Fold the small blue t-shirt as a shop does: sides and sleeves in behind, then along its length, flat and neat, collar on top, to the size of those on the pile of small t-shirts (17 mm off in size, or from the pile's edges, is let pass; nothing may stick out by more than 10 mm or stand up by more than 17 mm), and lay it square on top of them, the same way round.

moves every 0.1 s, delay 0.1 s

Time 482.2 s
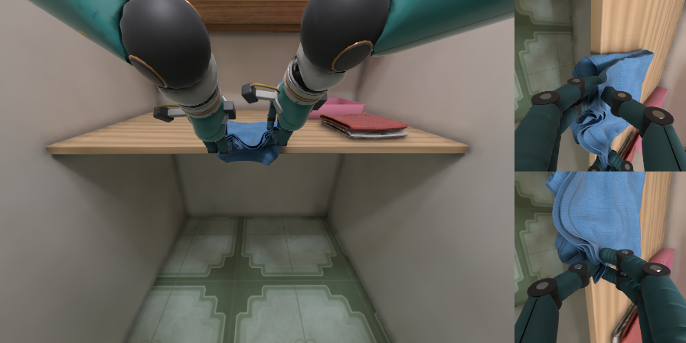C528 R510524349485561578500421562000t500492646i512507647m488506647e589468297 L480529347502562579500421562000t500509645i512494647m488490647e415453305 E502528

Ri500494499m500494499 Lt500494498i500506497m500506498
Rt500508496i500494497m500494497 Lt500487494i500510494m500511495
Rt500515493i500489495m500489495 Lt500482492i500513493m500514494
Rt500521489i500484492m500485492 Lt500484492
hold
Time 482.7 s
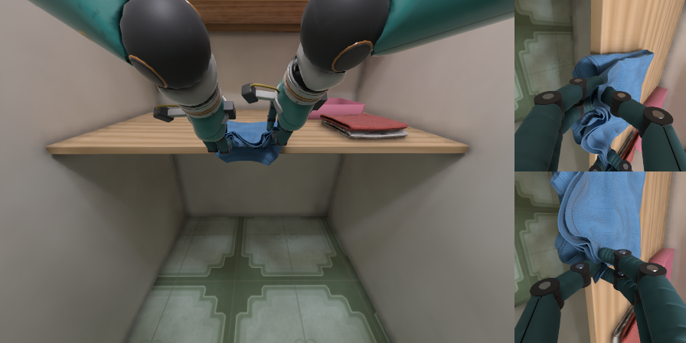C528 R510524349485561578500421562000t500493646i512505647m488504647e589468297 L480529347502562579500421562000t500507645i512495647m488493646e415453305 E502528

Li500514493
Rt500519490
hold
R500497501 L499495501
R500493502499500500500 L498490502499500500500
R500490503 L498486504
R500490504499501500500 L498485505498501499500
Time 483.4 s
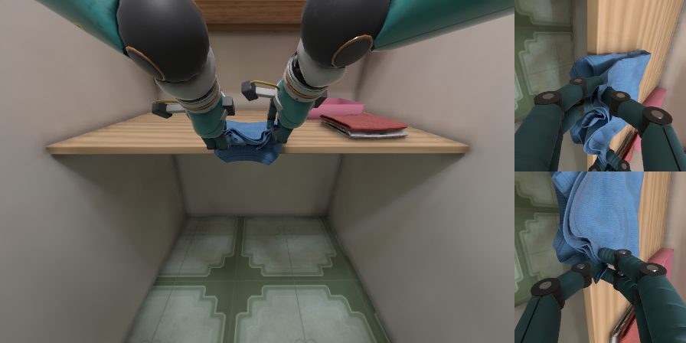C528 R510523349485561578500422562000t500493646i512505647m488504647e589467297 L479526348502562578500422562000t500507645i512495647m488493646e414452304 E502528

R500490504498501500500 L499485506
R500489505 L499485507499501499500e497486496
R501488506499500499500 L499485507498501500500e497487496
R502487506498500499500 L499484507498501500500e494487495
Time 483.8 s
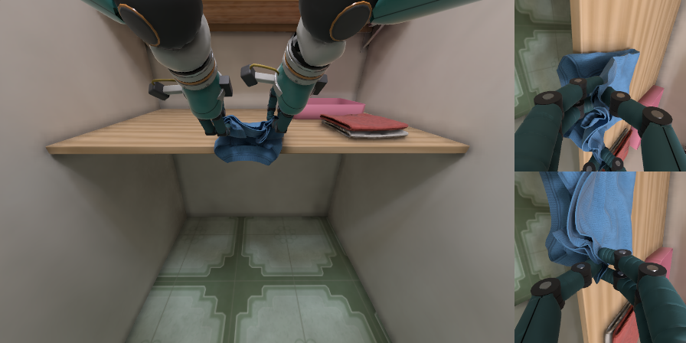C528 R510518351486563577501423564000t500493646i512505647m488504647e590464297 L479520350504564577500423564000t500507645i512495647m488493646e412446302 E502528

R501485506498500500500 L499483508498500499500
R500485507498501500500 L500482509498500499500
R501487508 L500484509
R502485510498500500500 L499483510499501500500
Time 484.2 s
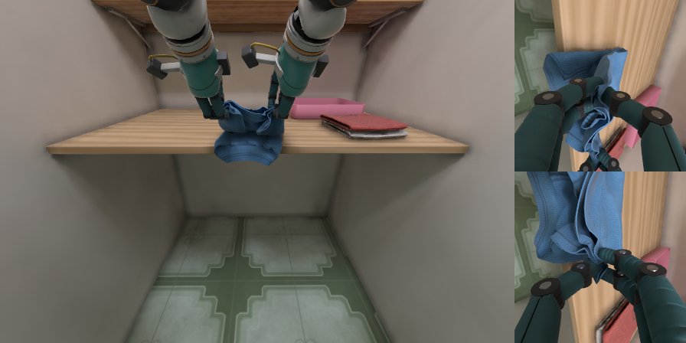C528 R510512353487565575500425566000t500493646i512505647m488504647e590459297 L479513353505566575500425566000t500507645i512495647m488493646e410441300 E502528

R502484511e500486499 L499484510498500500500
R501483511498500500500 L500483511498500500500
R501483511498500500500 L500483512498500500500e501487496
R502482512498500500500 L499483513498500500500
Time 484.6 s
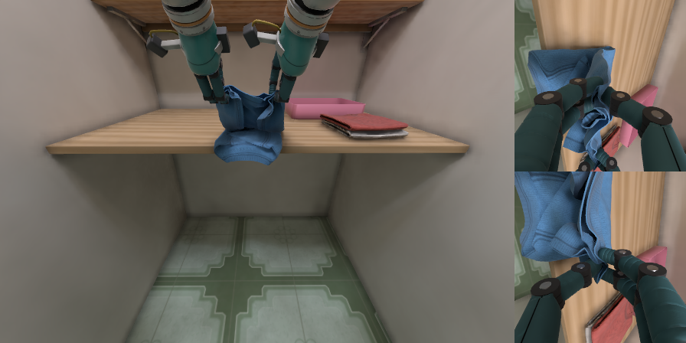C528 R511506358487567573500426568000t500493646i512505647m488504647e589454297 L479505358505568573500427568000t500507645i512495647m488493646e409437299 E502528

R501484513498500500500 L499484514498500500500
R500483515498500500500 L499484514498500500500
R500486515 L499485515498500500500
R501487516499500500500 L500485515
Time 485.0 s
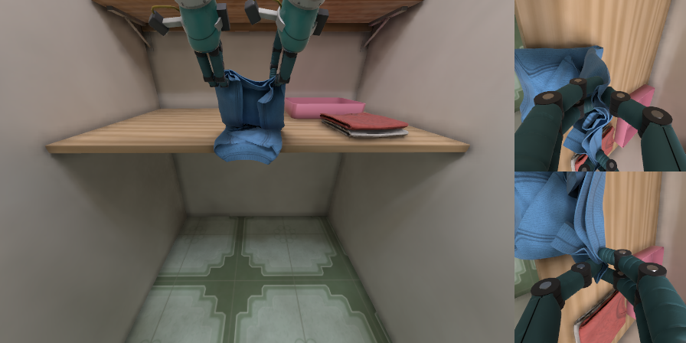C528 R511498364487569571501429570000t500493646i512505647m488504647e588450297 L478498364505570571500429570000t500507645i512495647m488493646e409433297 E502528

R501487516498500500500e493491501 L501486515499500500500
R500486517 L501486516498500500500
R499487517499500500500 L500486517498500500500
R499489516498500500500 L500489517498500500500
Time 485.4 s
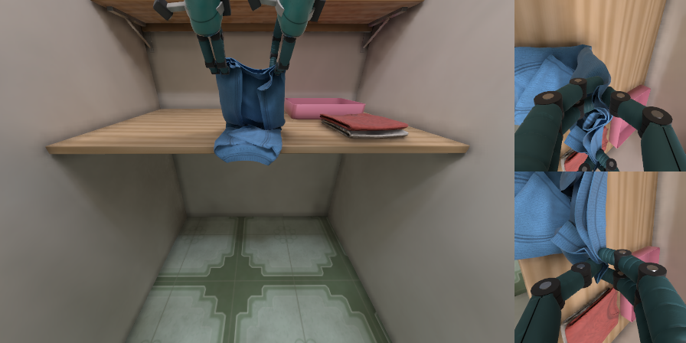C528 R512492372487571569501430572000t500493646i512505647m488504647e585447297 L478491372505572569500431572000t500507645i512495647m488493646e412431298 E502528

R500488517 L500488517
R501489517499500500500 L501489516499500500500
R502491516499500500500 L502491516499500500500
R502491515499500500500 L502493517499500500500
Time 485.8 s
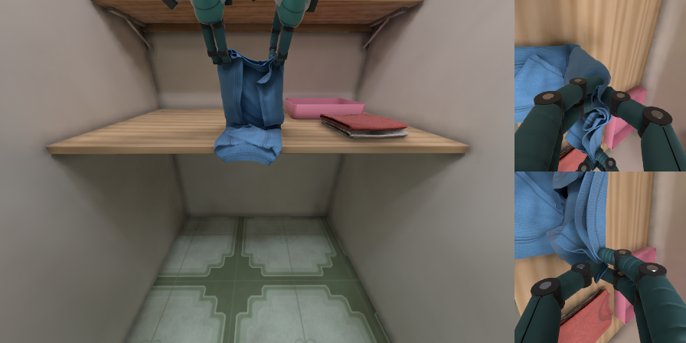C528 R511488378487573567501432573000t500493646i512505647m488504647e582446298 L479487378505574567500432574000t500507645i512495647m488493646e414431298 E502528

R500493516499500500500 L501494517499500500500
R499493517499500500500 L501494517499500500500
R500495517499500500500 L501495517
R501496516 L501495516499500500500
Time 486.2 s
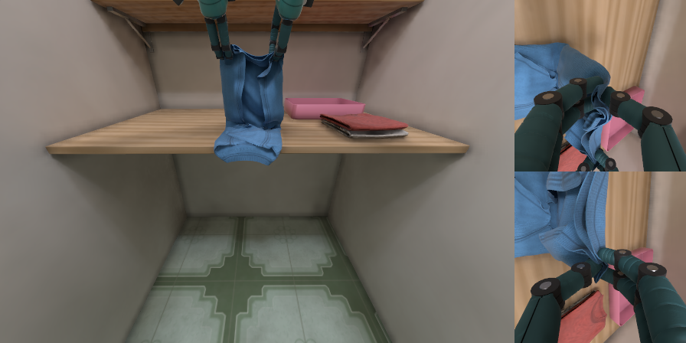C528 R512484386487574566501434575000t500493646i512505647m488504647e576446300 L479484386505575566500434575000t500507645i512495647m488493646e420432301 E502528

R502497515499500500500 L500496515
R501497515 L500497514
R500498514 L500498513500500500500
R500499513500500500500 L500498512499500500500
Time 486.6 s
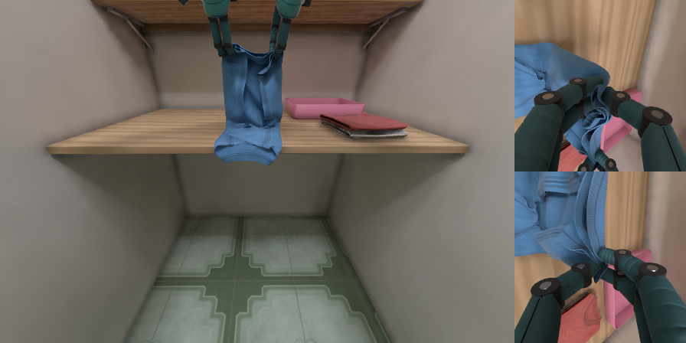C528 R512483392487575565500435576000t500493646i512505647m488504647e572446301 L480483392505576565500435576000t500507645i512495647m488493646e423434302 E502528

R500499512 L500499511
R500500510 L501501510
R499500505500500500500 L500501507
R500500502
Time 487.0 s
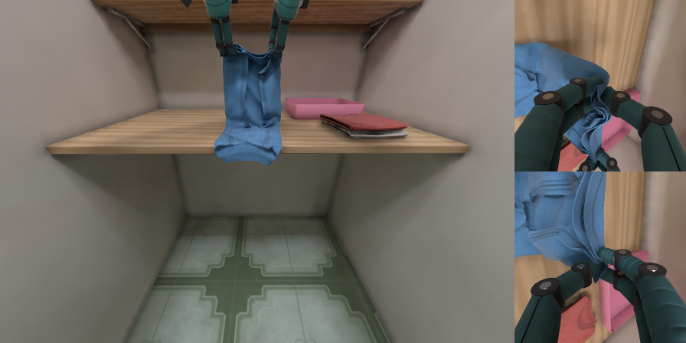C528 R512482398487575564500435576000t500493646i512505647m488504647e566447302 L480482397505576564500436577000t500507645i512495647m488493646e428436304 E502528

L500499500
hold
hold
hold
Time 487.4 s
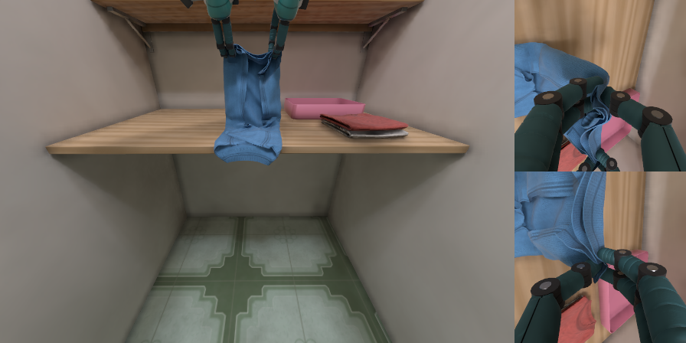C528 R512482398487575564500435576000t500493646i512505647m488504647e566447302 L480482398505576564500435576000t500507645i512495647m488493646e428436304 E502528

R500500500499500500500
hold
R500502503500500500500 L500501503
R501504507501501500500e494499501 L500503507
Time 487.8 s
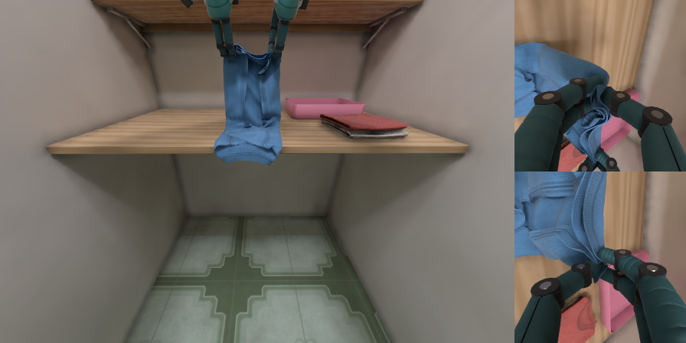C528 R512482398487576564500436577000t500493646i512505647m488504647e565447302 L480482398505576564500435576000t500507645i512495647m488493646e428436304 E502528

R501505509 L500506509501501500500e506504503
R500505510502501500500 L500507510e505504502
R500507509 L500507510502501500500e506505502
R501509508502501500500 L501508509
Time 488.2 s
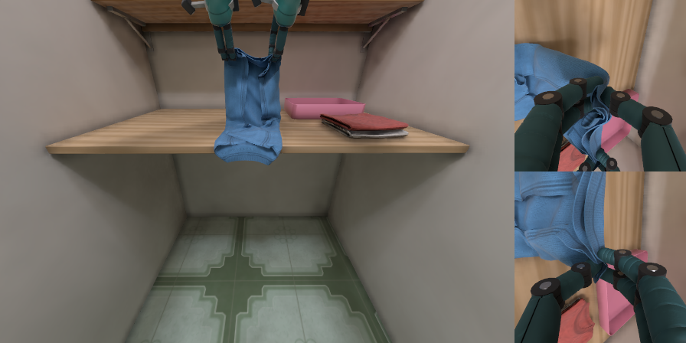C528 R512485402488575565501434575000t500493646i512505647m488504647e562448303 L480485402506576565501435576000t500507645i512495647m488493646e430438305 E502528

R501507507502501500500 L500507509502501500500
R500509505502501500500 L500509507502502500500
R500510504502501500500 L499510505
R500511502502501500500 L499511502502501499500
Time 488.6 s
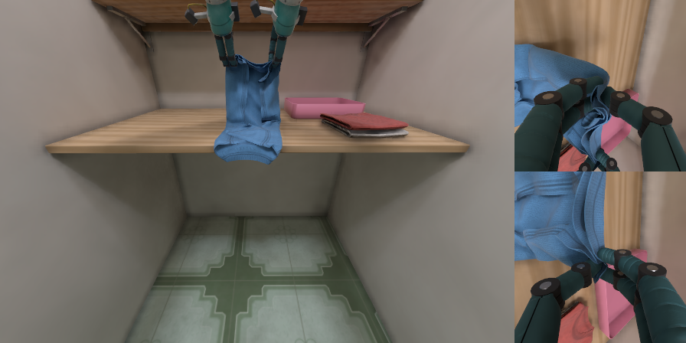C528 R513489405489573568503432573000t500493646i512505647m488504647e561451303 L480488406507574567503433574000t500507645i512495647m488493646e432441306 E502528

R500512501 L500513500
R500514500501501500500 L500515499501500500500
R499516498 L501516499501501500500
R499517497501501500500 L501517498501501500500
